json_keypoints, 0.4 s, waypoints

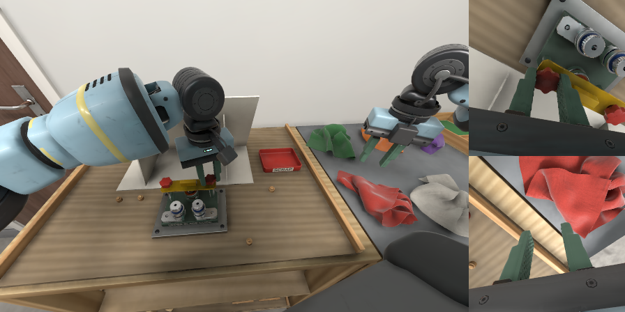R 380 -467 1002, 0 0 -100, -71 -70 0, 34. L 481 -63 975, 0 0 -100, -5 100 0, 26. Base. Camera 203 -28 1289, 71 -25 -66, -33 -94 0
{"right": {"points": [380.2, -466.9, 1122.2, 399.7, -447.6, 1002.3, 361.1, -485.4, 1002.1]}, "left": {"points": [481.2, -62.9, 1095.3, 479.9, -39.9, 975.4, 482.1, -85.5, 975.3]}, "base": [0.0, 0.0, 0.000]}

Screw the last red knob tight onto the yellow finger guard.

{"right": {"points": [380.3, -466.7, 1122.4, 399.8, -447.4, 1002.5, 361.2, -485.3, 1002.3]}, "left": {"points": [481.5, -62.0, 1094.3, 479.8, -32.0, 974.4, 482.8, -91.6, 974.3]}, "base": [0.1, 0.2, 0.000]}
